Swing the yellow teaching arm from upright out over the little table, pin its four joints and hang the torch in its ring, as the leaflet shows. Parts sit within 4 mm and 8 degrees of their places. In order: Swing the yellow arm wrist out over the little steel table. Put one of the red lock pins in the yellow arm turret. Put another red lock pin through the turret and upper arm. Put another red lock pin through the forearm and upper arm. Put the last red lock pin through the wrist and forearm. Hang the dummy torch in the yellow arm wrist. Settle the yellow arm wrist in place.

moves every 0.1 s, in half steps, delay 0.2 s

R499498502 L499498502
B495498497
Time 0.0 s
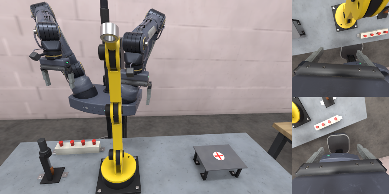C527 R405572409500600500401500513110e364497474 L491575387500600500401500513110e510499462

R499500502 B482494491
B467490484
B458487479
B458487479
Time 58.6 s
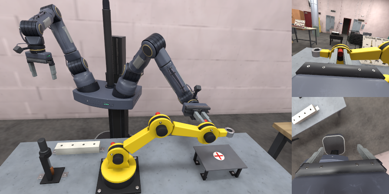C527 R371572435500600500402500520110e353498510 L565586371514499401401495486018e510525436

L500498500498502499519
hold
hold
hold
hold
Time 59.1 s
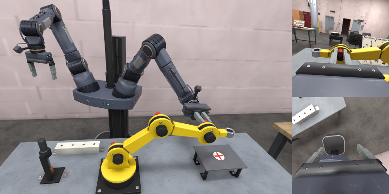C527 R371572435500600500402500520110e353498510 L565586371513498401401495487031e510526436

hold
L496496511
L496498528
L486498544503502499500
L473498552503504499500
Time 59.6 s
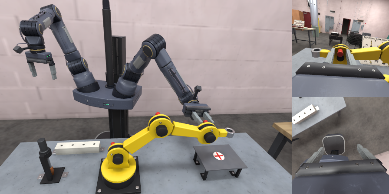C527 R371572435500600500402500520110e353498510 L565586372513498401401495487037e510525437

L445496544505510497513
L414496521508520494500e472468516
L393494502511526491500e459464517
L382496495514528490500e456462522
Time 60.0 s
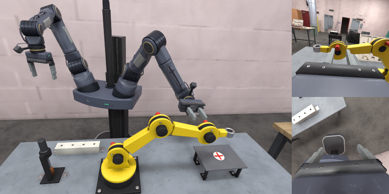C527 R371572435500600500402500520110e353498510 L557586381508501400400497492037e508519441

L381498492516530490500e456460526
L380498490516530490500e456462528
L382498490513528491500e459466531
L379498492513530491500e461466538
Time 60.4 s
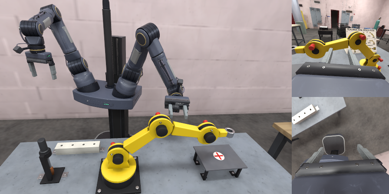C527 R371572435500600500402500520110e353498510 L536586380491510401400503509050e501513445

L384498496513528491500e465468539
L384498496516528490500e465470537
L385502492516530490500e468476530
L390506489513528491500e469486518
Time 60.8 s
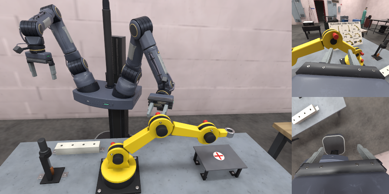C527 R371572435500600500402500520110e353498510 L512586378472521406405507530050e493506452

L392510483513528491500e466492508
L388510478514528490500e460496500
L387512471516530490500e455502490
L391512468515528492500e453508483
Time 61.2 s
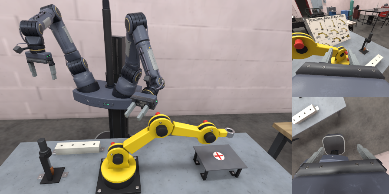C527 R371572435500600500402500520110e353498510 L485587375454534418415509552050e484502456

L393512467513528491500e451512476
L395512467513528491500e449516474
L393516467514528490500e445522468
L395518467514528490500e446528466
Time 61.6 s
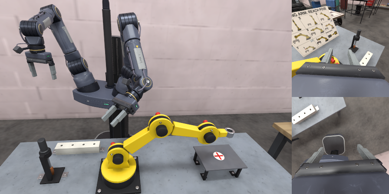C527 R371572435500600500402500520110e353498510 L465590368443544431426509567050e476504453

L393516467513528491500e442534463
L394516465515528492500
L397514466513526491500
L403512468513526491500
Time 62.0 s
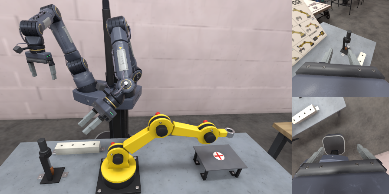C527 R370572435500600500402500520110e353498510 L443594361433554449442506581050e464509447

L422508474511522493500
L447506483508514496500
L471502493503508497500
hold
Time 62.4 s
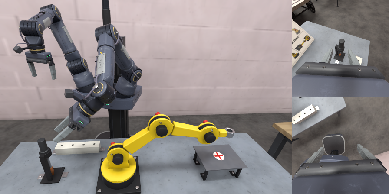C527 R370572435500600500402500520110e353498510 L423597354429563467458500591050e454518439

hold
hold
hold
hold
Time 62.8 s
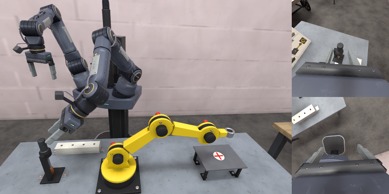C527 R370572435500600500402500520110e353498510 L419597353429564471461500592050e452521438

L492508498
L481516492
L470528489
L463534484
L466532487500498500500
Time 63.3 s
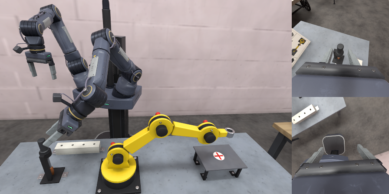C527 R370572435500600500402500520110e353498510 L415600351429564471461500592050e451523436

L476522490
L487510496
hold
L501498503
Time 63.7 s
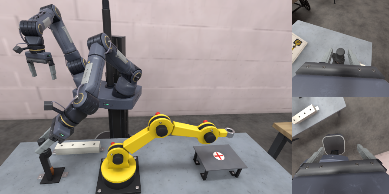C527 R370572435500600500402500520110e353498510 L410606349429564470461499592050e448527434

L503498503497500501460
L501498503497500501460
L502498501500500500460
hold
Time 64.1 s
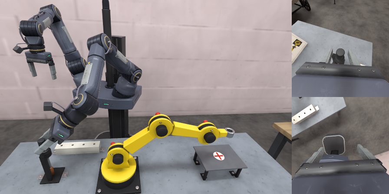C527 R370572435500600500402500520110e353498510 L410606349429564469461500592050e448527434

L501498503500500500460
hold
hold
hold
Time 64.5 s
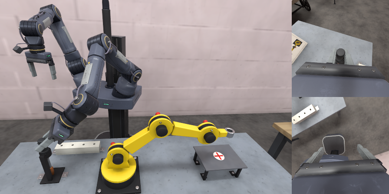C527 R370572435500600500402500520110e353498510 L410606349429564470461500592024e448528434

L501496503
L502482501
L504462501
L502432501
L501410503
L501400503e499470529
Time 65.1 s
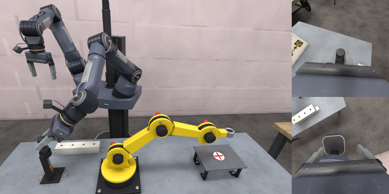C527 R370572435500600500402500520110e353498510 L410602349429564470461500592023e448526435

L503404503
L501404503
L501404503
L501422503
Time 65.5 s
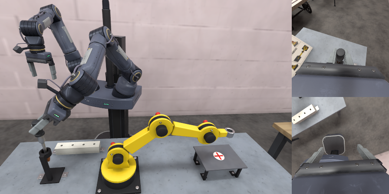C527 R370572435500600500402500520110e353497510 L410581349429564470460500592023e449518442

L499446504
L499472502
hold
hold
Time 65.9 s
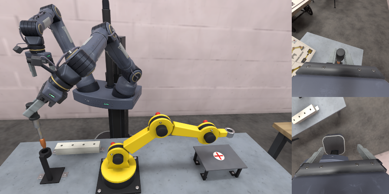C527 R370572435500600500402500520110e353498510 L410567349429564470461500592023e450516444

hold
L522496511500498500500
L546492521500496500500
L575486534500494500500
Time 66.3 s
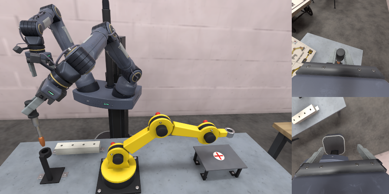C527 R370572435500600500402500520110e353498510 L410567349429564470461500592023e450516444

L592482541500492500500
L602480548500492500500
L605480552500492500500
L606482550500492500500
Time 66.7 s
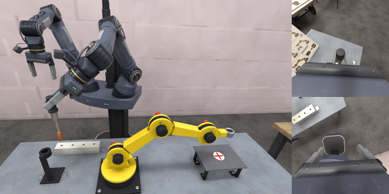C527 R370572435500600500402500520110e353497510 L429564357431564465455500589023e459507453

L603482547501492498500
L605482547501492498500
L607482548500492500500
L605484547502492501500
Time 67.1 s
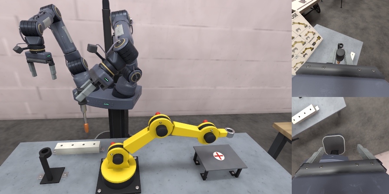C527 R370572435500600500402500520110e353498510 L448561366433564462450500587023e468501460

L605484545500492500500
L607482539500490500500e542492532
L611480534500486500500
L612480524501482498500
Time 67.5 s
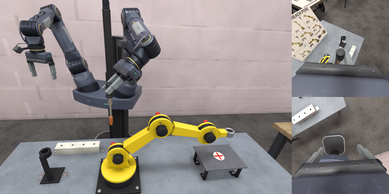C527 R371572435500600500402500520110e353498510 L473557376436563457444500583023e482497470

L610478517501480498500
L612474510500476500500
L611470505500476500500
L613470506500474500500
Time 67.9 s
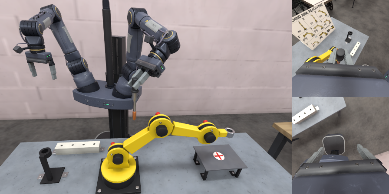C527 R371572435500600500402500520110e353498510 L496553379443564448433500574023e489497474

L611470505500474500500
L611470507500474500500
L613472506500472500500
L613474506498470499500
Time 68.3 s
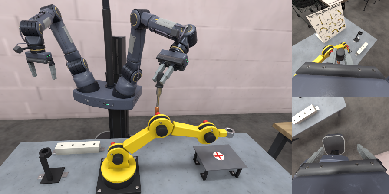C527 R371572435500600500402500520110e353498510 L520547380453564439420499561023e493498471

L614476504498468499500
L616480498498464499500
L611488493500462500500
L610496482500462500500
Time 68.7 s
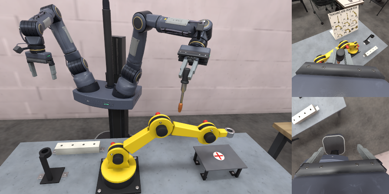C527 R371572435500600500402500520110e353498510 L544542380468564430409500541023e497501464

L609506473500460500500
L604516463498460499500
L601520458499460497500
L599520457499460497500
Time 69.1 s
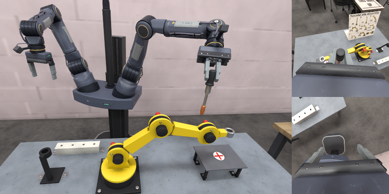C527 R371572435500600500402500520110e353498510 L566544375488564424401499515023e502509452

L592518459498462499500
L570512471498472499500
L545506483498482499500
L519500491
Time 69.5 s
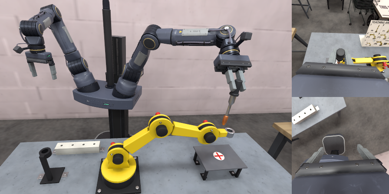C527 R371572435500600500402500520110e353498510 L585548366508564424401499490023e510519443

hold
hold
hold
L499496504
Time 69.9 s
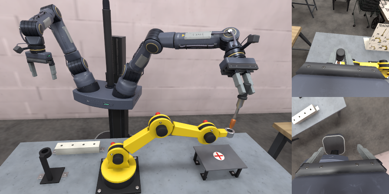C527 R371572435500600500402500520110e353498510 L588549365510564424401500486023e511520442

L499496504500498500500
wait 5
L497496503
L494496505
hold
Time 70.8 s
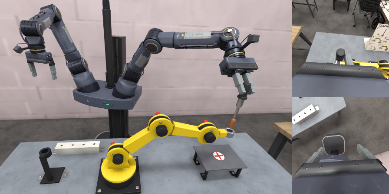C527 R371572435500600500402500520110e353498510 L588549365511564424401499485023e511520442

hold
L499496502
L499498502
L499502502
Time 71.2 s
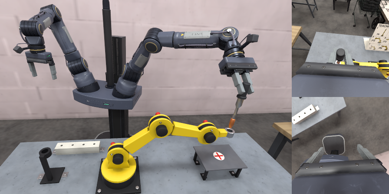C527 R371572435500600500402500520110e353498510 L588548365511564424401499485023e510520442

L499508502
L499518502501500498500
L499530504
L499542504
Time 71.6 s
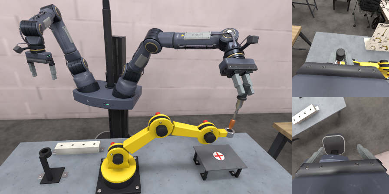C527 R371572435500600500402500520110e353498510 L588550365511564424401500485023e510520442

L501552504
L501558503
L501556503502500501500
L501556504
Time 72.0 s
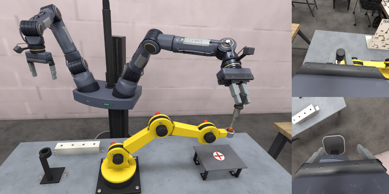C527 R371572435500600500402500520110e353498510 L588562365511564424401500485023e509521440

L498554506
L498544506
L497536503
L499534502
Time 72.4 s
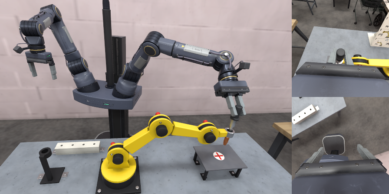C527 R371572435500600500402500520110e353498510 L588573365511565425401500485023e510524438

L499532502
L499532504
L499530504
L498522506
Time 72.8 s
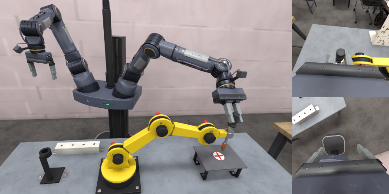C527 R371572435500600500402500520110e353498510 L588580365511565424401500486023e510525437

L497510510
L499500510
L499496510
hold
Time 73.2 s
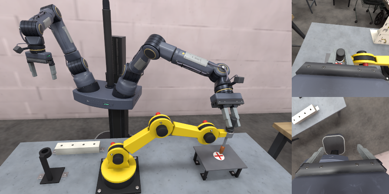C527 R371572435500600500402500520110e353498510 L588584366511565425401500485023e510526436

hold
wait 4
L499500504
hold
L497502501
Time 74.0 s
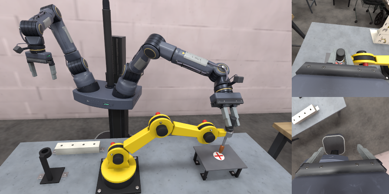C527 R371572435500600500402500520110e353498510 L588584367511565425401500486023e510526436

hold
L497500501498500499527
hold
hold
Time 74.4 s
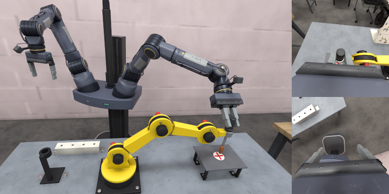C527 R371572435500600500402500520110e353498510 L588585367511565425401500485023e510526436

hold
hold
hold
L499496504
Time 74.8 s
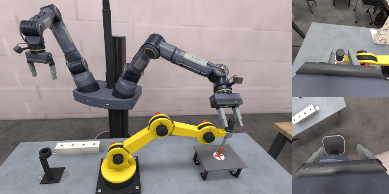C527 R371572435500600500402500520110e353498510 L588585367511564424401500485050e510526436

L498486514
L493472529
L489458549
L488450565500500500540
L487452582500500500540e482452545
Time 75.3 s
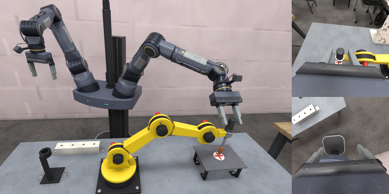C527 R371572435500600500402500520110e353498510 L587581370511564424401500485050e509521440

L486458592500500500540e483452549
L485466596500502500540
L485472590502502501540
L489482570502500501528
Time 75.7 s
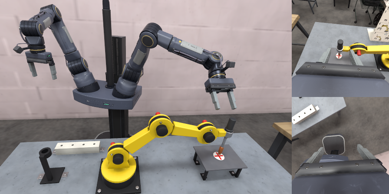C527 R371572435500600500402500520110e353498510 L585573385512564424401500485068e506513447

L493488544
L497494522
L499496510
hold
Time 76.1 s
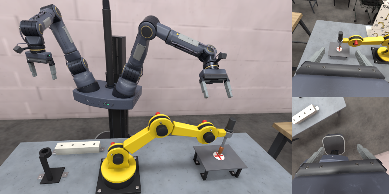C527 R371572435500600500402500520110e353498509 L583569399511564424401500485110e504506458

hold
hold
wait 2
L496502499496498507460
L495508496491494514460
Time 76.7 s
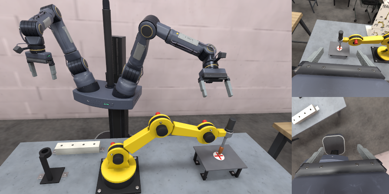C527 R371572435500600500402500520110e353498509 L583569400511565424401500485110e504506458

L494514494487490521460
L493516489483488528460
L491516487482488532460
L492516485481488534469
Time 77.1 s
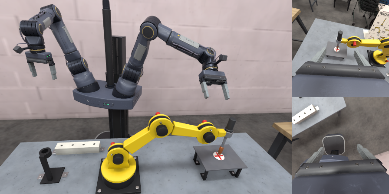C527 R371572435500600500402500520110e353498509 L582571398508560421403488481085e505507457

L491516487481488534500
L493518487482488532500
L493518489482486532500
L491516489482486532500
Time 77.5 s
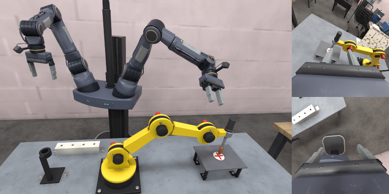C527 R371572435500600500402500520110e353498509 L581575395501550414411461476047e510510454

L493516487481488534500
L494518486481488534500
L495518488484486533500
L495516490482486532500
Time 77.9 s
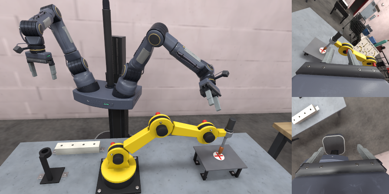C527 R371572435500600500402500520110e353498510 L580580391499537407428436475047e515515451

L495516490482488532500
L495518490482488532500
L493518487482488532500
L493518487482488532500
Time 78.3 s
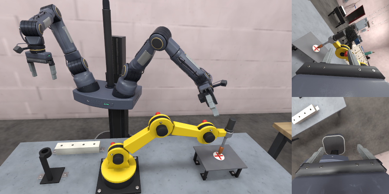C527 R371572435500600500402500520110e353498510 L579584389500527404445420478047e518518450

L493518487481486534500e512522483
L495518490481486534500
L495518488482488532500
L497520489484488533500
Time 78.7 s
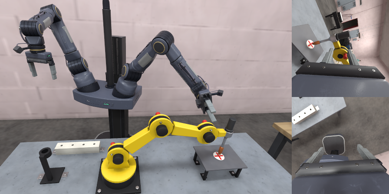C527 R371572435500600500402500520110e353498510 L578588386505514401468407485047e521522447

L497518491484486533500
L496514492483488528500
L497510495487492521500
L499506496491494514500
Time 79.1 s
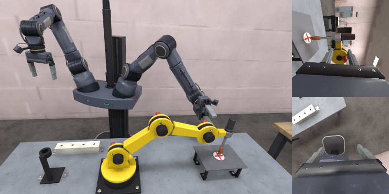C527 R371572435500600500402500520110e353497510 L577592383513503401494400497047e524527445

L499502497
hold
L499498502500500500500
hold
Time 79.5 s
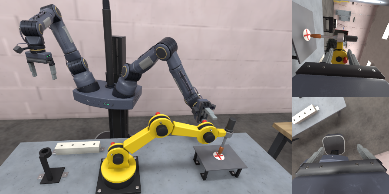C527 R371572435500600500402500520110e353497510 L578594382515500401501400500047e525529444

hold
L497496503
hold
L498496499
L501496490
L503496476
L507496463
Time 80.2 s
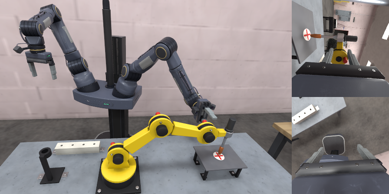C527 R371572435500600500402500520110e353497510 L578594382515500401501400500047e525529444

L509496450
L509498444
L506500445e494522477
L506500454e494520479
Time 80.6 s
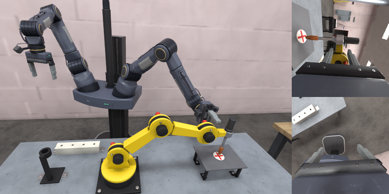C527 R371572435500600500402500520110e353497510 L579593374515500401501400500047e525530442

L504500468500500500500e496514486
L501496484
hold
hold
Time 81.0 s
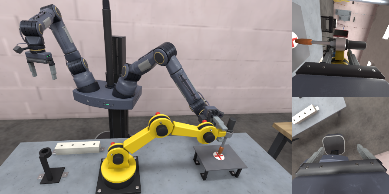C527 R371572435500600500402500520110e353498510 L581594363515500401501400500047e524534438

L499498504500500500460
L499498504500500500460
L499498504500500500460
hold
L499496502500500500464
